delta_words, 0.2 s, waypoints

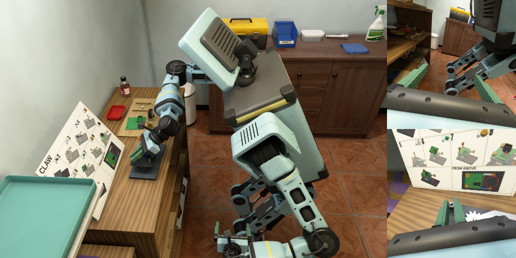R -290 891 911, -77 59 -24, -30 0 95, 12. L 111 1087 701, 11 27 96, 99 -1 -11, 110. Base. Camera 1839, -3 63 77, 100 4 0

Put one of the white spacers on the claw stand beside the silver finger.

R down 8 tipaway 0 close 12 L right 0
